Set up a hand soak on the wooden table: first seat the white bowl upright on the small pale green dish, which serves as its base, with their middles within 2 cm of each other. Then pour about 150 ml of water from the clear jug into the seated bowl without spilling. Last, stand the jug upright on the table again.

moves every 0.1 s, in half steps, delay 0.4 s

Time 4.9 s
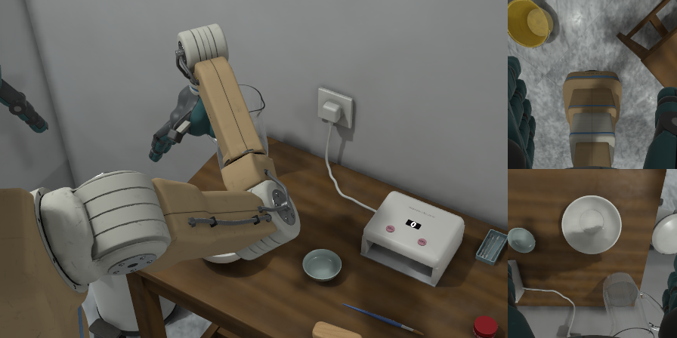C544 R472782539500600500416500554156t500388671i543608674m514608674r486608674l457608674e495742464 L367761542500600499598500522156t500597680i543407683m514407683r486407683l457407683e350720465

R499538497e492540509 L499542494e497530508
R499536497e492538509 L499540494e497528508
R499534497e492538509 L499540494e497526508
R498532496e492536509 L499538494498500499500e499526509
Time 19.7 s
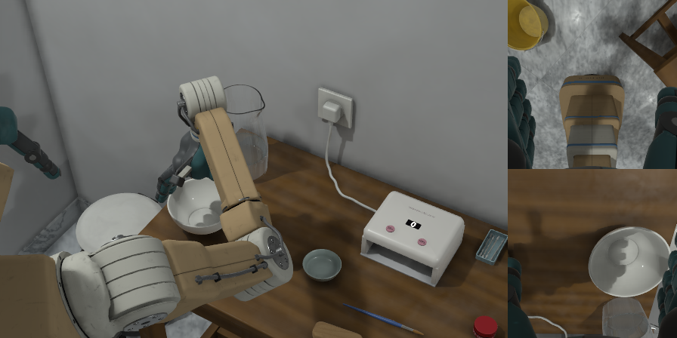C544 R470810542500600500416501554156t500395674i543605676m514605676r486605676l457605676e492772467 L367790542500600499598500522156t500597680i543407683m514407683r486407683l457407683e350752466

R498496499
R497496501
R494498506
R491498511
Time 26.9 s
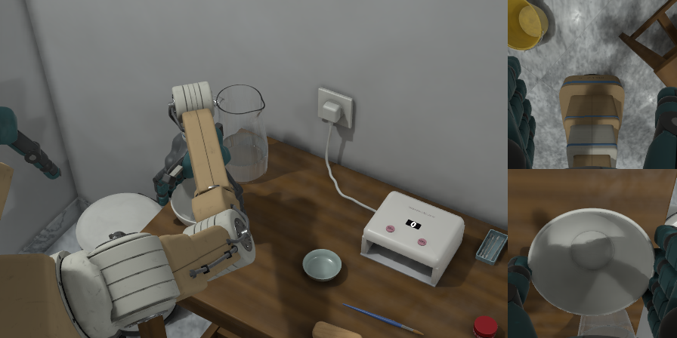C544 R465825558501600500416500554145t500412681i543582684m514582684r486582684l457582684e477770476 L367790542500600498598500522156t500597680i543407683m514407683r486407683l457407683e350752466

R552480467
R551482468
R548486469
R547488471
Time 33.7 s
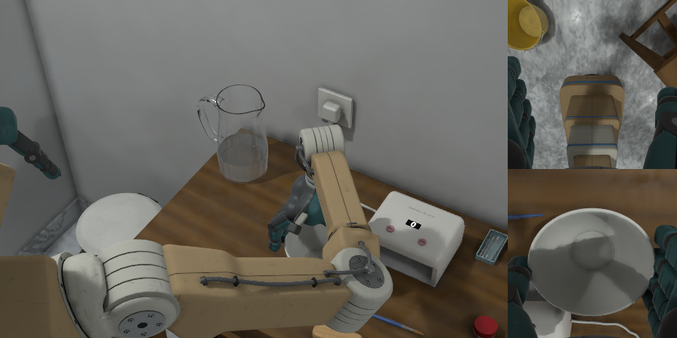C544 R523824523500600500416501554145t500412681i543582684m514582684r486582684l457582684e528755440 L367790542500600499598500522156t500597680i543407683m514407683r486407683l457407683e349751466

hold
hold
R498494496
hold
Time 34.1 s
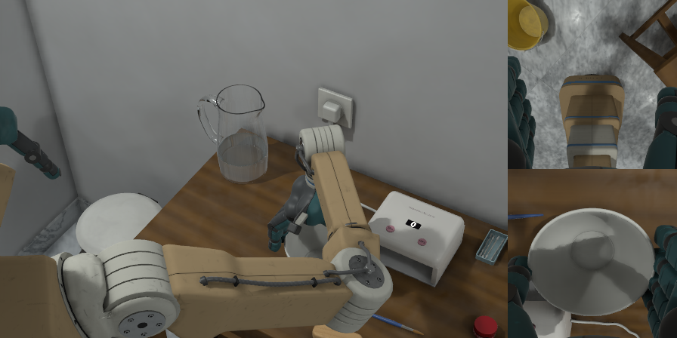C544 R523824523500600500416501554145t500412681i543582684m514582684r486582684l457582684e528755440 L367790542500600499598500522156t500597680i543407683m514407683r486407683l457407683e350751466

hold
hold
R498494496
hold
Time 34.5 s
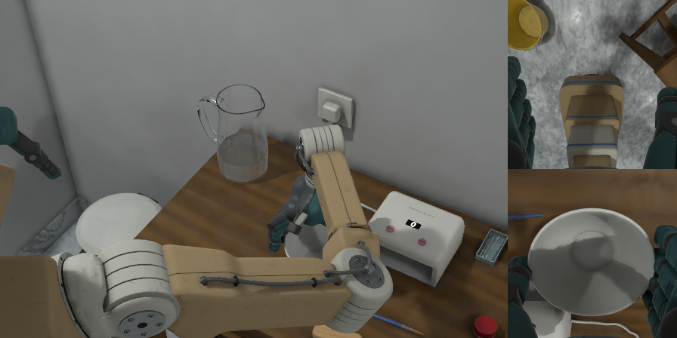C544 R523824523500600500416501554145t500412681i543582684m514582684r486582684l457582684e528755440 L367790542500600499598500522156t500597680i543407683m514407683r486407683l457407683e350751466

hold
Rt500513503m500492501r500492501
R499496497t500509502i500495501m500494501r500494501l500496501
Rt500503501i500499500m500499500r500499500l500499500
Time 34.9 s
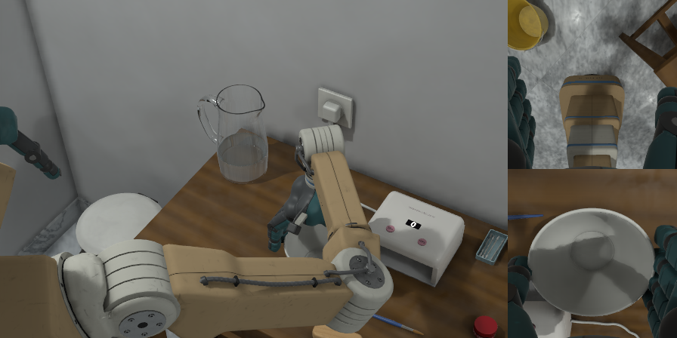C544 R523824523500600500416501554145t500412681i543582684m514582684r486582684l457582684e528755440 L367790542500600499598500522156t500597680i543407683m514407683r486407683l457407683e350751466

Rt500500501i500501500m500501500r500501500l500501500
Rt500499501i500502500m500502500r500502500l500502500
Rt500499500i500502500m500502500r500502500l500502500
Rt500499500i500503500m500503500r500503500l500503500
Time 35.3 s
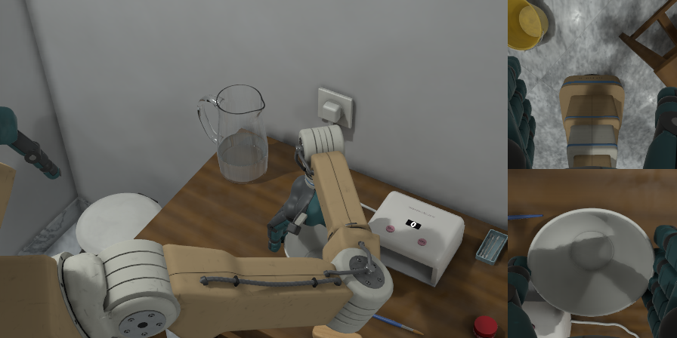C544 R523824523500600500416500554145t500411680i543582684m514582684r486582684l457582684e528755440 L367790542500600499598500522156t500597680i543407683m514407683r486407683l457407683e349752466

Rt500497501i500507500m500507500r500505501l500507500
Rt500490498i500512498m500512498r500511499l500512498
Rt500484493i500516494m500516494r500516494l500516494
Ri500513493m500513493r500514493l500513493
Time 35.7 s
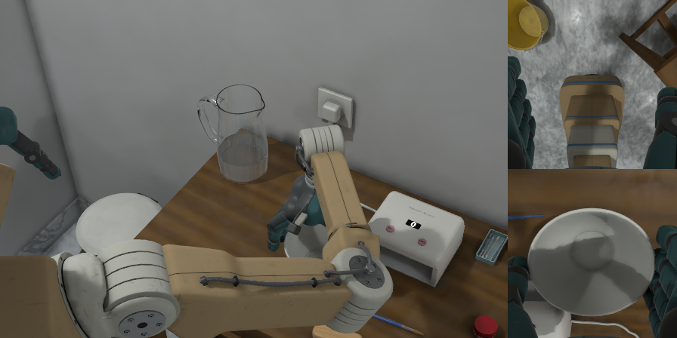C544 R523824523500600500416501554150t500409680i543585683m514585683r486585683l457585683e528755440 L367790542500600499598500522156t500597680i543407683m514407683r486407683l457407683e349751466

Ri500509495m500509495l500509495
hold
hold
hold
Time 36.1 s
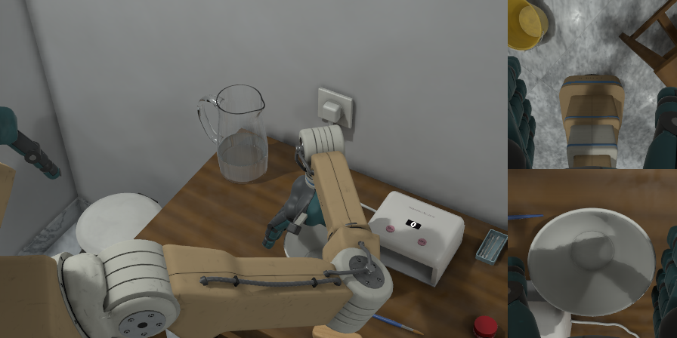C544 R523824523500600500416501554156t500400679i543596682m514596682r486596682l457596682e528755440 L367790542500600499598500522156t500597680i543407683m514407683r486407683l457407683e350751466

hold
hold
hold
hold
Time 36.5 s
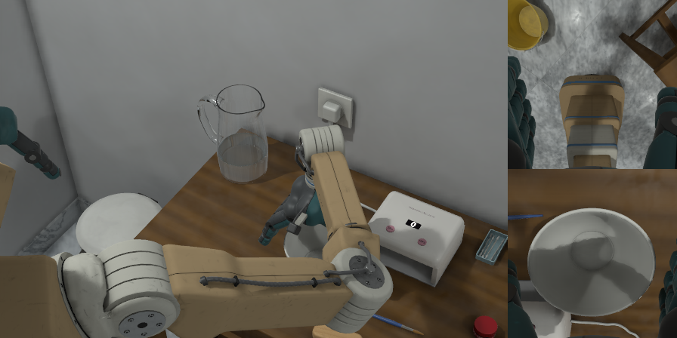C544 R523824523500600500416500554156t500392674i543605677m514605677r486605677l457605677e528755440 L367790542500600499598500522156t500597680i543407683m514407683r486407683l457407683e350751466

R499490497
R499484497
R501474498
R501464498
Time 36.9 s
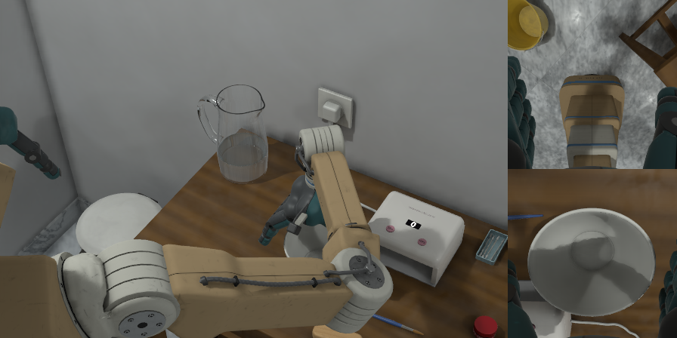C544 R523824523500600500416501554156t500392674i543605677m514605677r486605677l457605677e528755440 L367790542500600499598500522156t500597680i543407683m514407683r486407683l457407683e350751466

R500456500
R498452499
R499450497
R500450496
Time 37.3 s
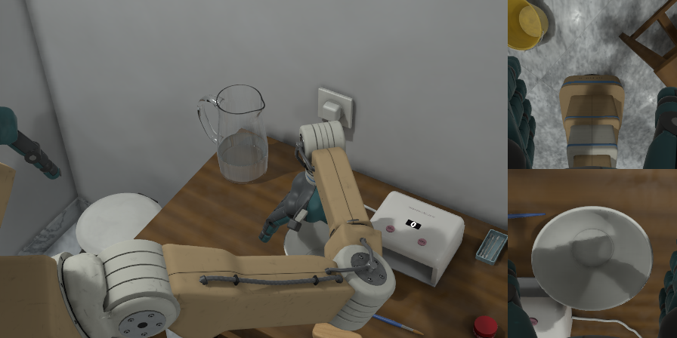C544 R523821523500600500416501554156t500392673i543605677m514605677r486605677l457605677e529754440 L367790542500600499598500522156t500597680i543407683m514407683r486407683l457407683e350751466

R500454496
R499460497
R499470497
R499478497
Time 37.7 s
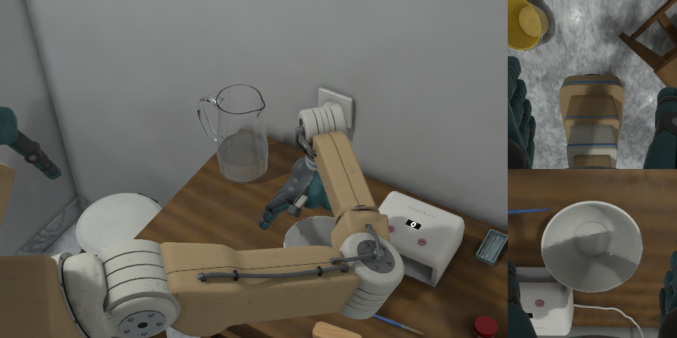C544 R523812523501600500416501554156t500392673i543605677m514605677r486605677l457605677e532747440 L367790542500600499598500522156t500597680i543407683m514407683r486407683l457407683e350751466

R498486496
hold
R500496496
hold
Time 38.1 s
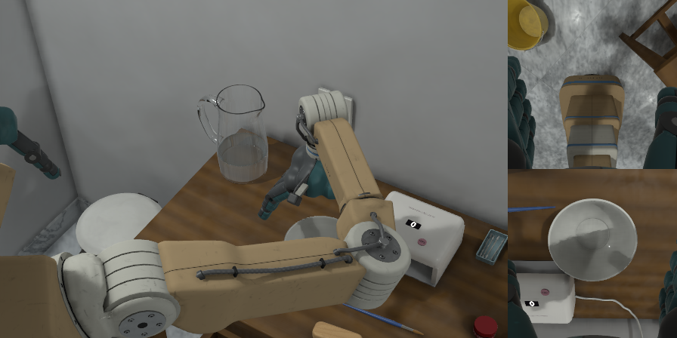C544 R523805523501600500416501554156t500392673i543605677m514605677r486605677l457605677e534742440 L367790542500600499598500522156t500597680i543407683m514407683r486407683l457407683e350751466

hold
hold
R500494496502502501500t500506504i500494504m500494504r500494504l500494504
R500492496503504502500
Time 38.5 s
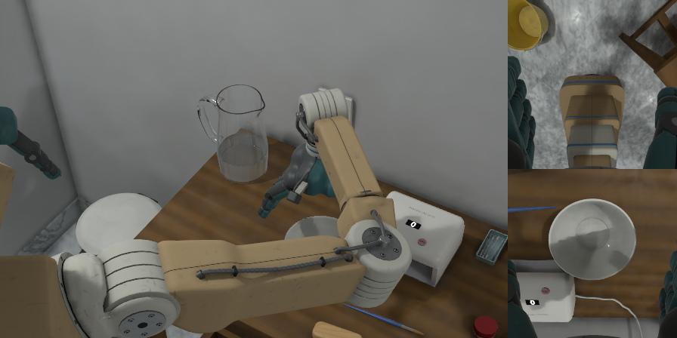C544 R523804523500600500416501554156t500392673i543605677m514605677r486605677l457605677e534741440 L367790542500600499598500522156t500597680i543407683m514407683r486407683l457407683e350751466

R501488498507506507500t500504503i500498501m500498501r500498501l500498501
R499486502510508511500t500504502i500497501m500497501r500497501l500497501
R497480505512512515500i500498501m500498501r500498501l500498501
R493476507514516519500
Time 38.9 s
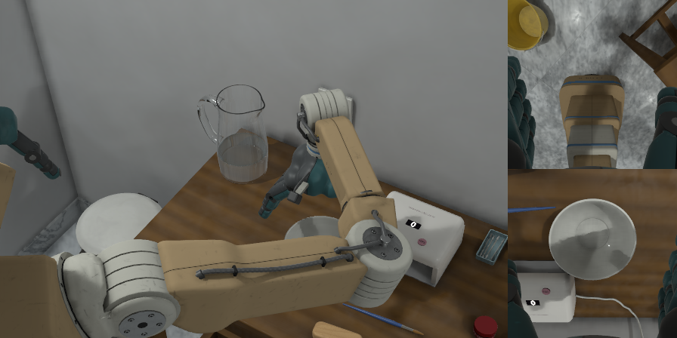C544 R524804523500600500416500555156t500394675i543602678m514602678r486602678l457602678e534740440 L367790542500600499598500522156t500597680i543407683m514407683r486407683l457407683e349751466

R488474511515518521500
R483472513515518526500
R478472517515518528500
R472472518518520528500
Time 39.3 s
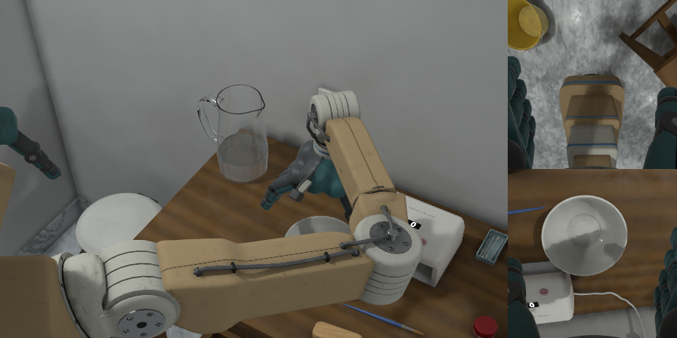C544 R523802525491599508421488561156t500398678i543599680m514599680r486599680l457599680e538734437 L367790542500600499598500522156t500597680i543407683m514407683r486407683l457407683e349751466

R467472519516520527500
R465474518515518528500
R464476520514516530500
R465478518514518530500
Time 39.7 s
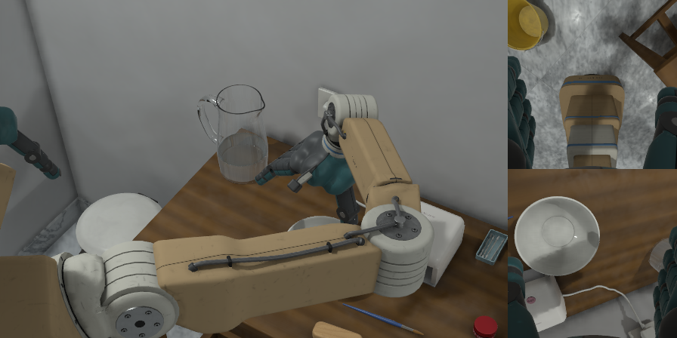C544 R519797529475595521434468568156t500399678i543598681m514598681r486598681l457598681e541724433 L367790542500600499598500522156t500597680i543407683m514407683r486407683l457407683e349751466

R465478518514518530500
R468480517512518529500
R470482517512518529500
R472484518514518530500
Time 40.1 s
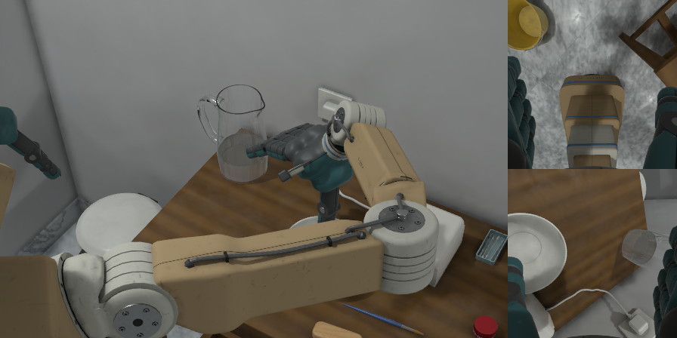C544 R512793534462586533451451572156t500399678i543598681m514598681r486598681l457598681e542719430 L367790542500600499598500522156t500597680i543407683m514407683r486407683l457407683e349751466

R472486518514518530500
R472486515514518530500
R473488513513518532500
R475490513513518532500
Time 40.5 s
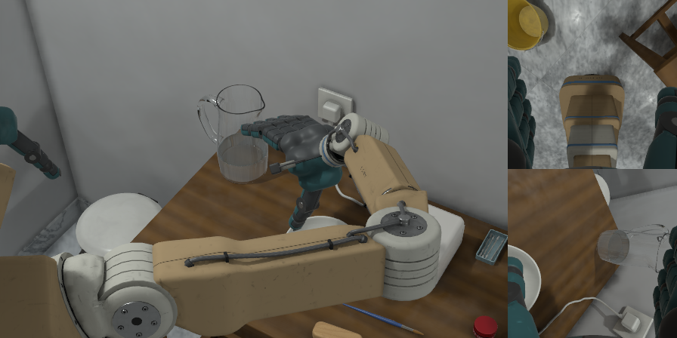C544 R504789540449571549476434571156t500399678i543598681m514598681r486598681l457598681e542719427 L367790542500600499598500522156t500597680i543407683m514407683r486407683l457407683e349751466

R477494514513518532500
R478494512513520532500
R478494512513520532500
R479496510511518531500
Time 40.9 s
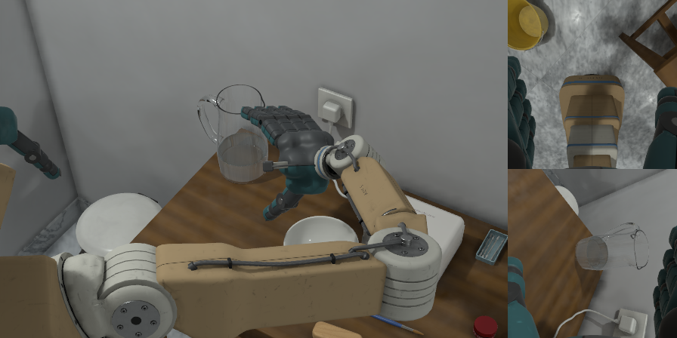C544 R499787544443555561499426567156t500399678i543598681m514598681r486598681l457598681e542726424 L367790542500600499598500522156t500597680i543407683m514407683r486407683l457407683e349751466

R476500511511518531500
R475502513513518532500
R474504515513518532500
R474506515511518531500
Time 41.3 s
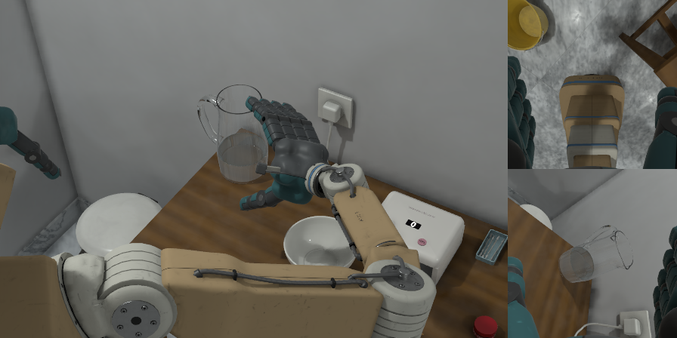C544 R494787549442536573526423558156t500399678i543598681m514598681r486598681l457598681e540738420 L367790542500600499598500522156t500597680i543407683m514407683r486407683l457407683e349751466

R472506515509518531500
R470506517509518531500
R470508521509518531500
R468514525507518530500
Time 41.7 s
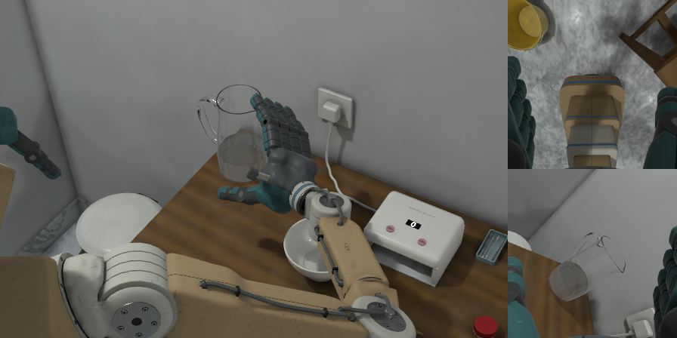C544 R489788553447513584554428545156t500399678i543598681m514598681r486598681l457598681e533755417 L367790542500600499598500522156t500597680i543407683m514407683r486407683l457407683e349751466

R467516526504518531500
R470520526502518530500
R473526528501518529500
R478532531498518529500
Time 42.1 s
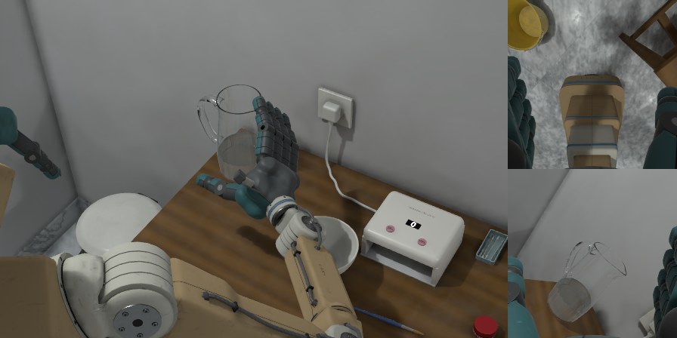C544 R483790558458496591574441532156t500399678i543598681m514598681r486598681l457598681e522772417 L367790542500600499598500522156t500597680i543407683m514407683r486407683l457407683e350751466

R481538533495518527500
R489546533491518525500
R501552532488518523500
R512554529487518520500
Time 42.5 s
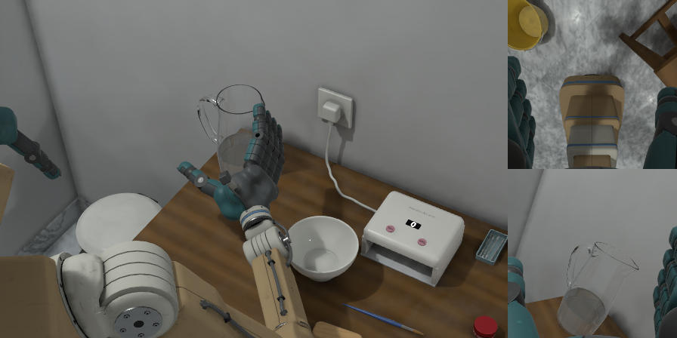C544 R478795564471487595588457521156t500399678i543598681m514598681r486598681l457598681e506786420 L367790542500600499598500522156t500597680i543407683m514407683r486407683l457407683e350751466

R518552523485516516500
R520548517484514514500
R520542510486512510500
R517532506490510508500
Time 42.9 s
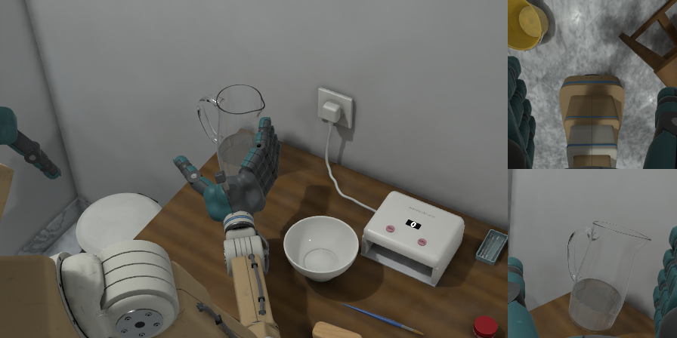C544 R476805572486488598597476511156t500399678i543598681m514598681r486598681l457598681e493792427 L367790542500600499598500522156t500597680i543407683m514407683r486407683l457407683e350751466

R515518502493508503500
R510508499496504502500
R504502498
hold
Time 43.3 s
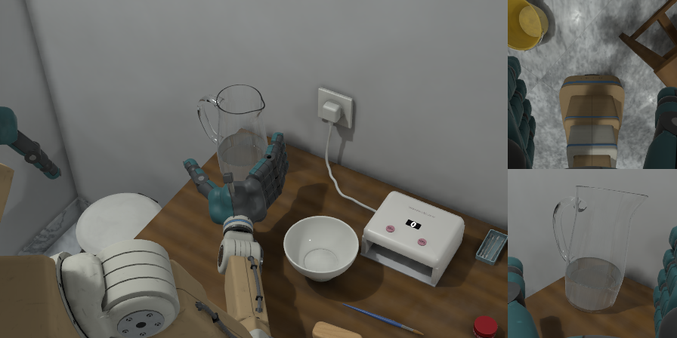C544 R481818577498498600599489502156t500399678i543598681m514598681r486598681l457598681e488793431 L367790542500600499598500522156t500597680i543407683m514407683r486407683l457407683e350751466

hold
hold
hold
hold
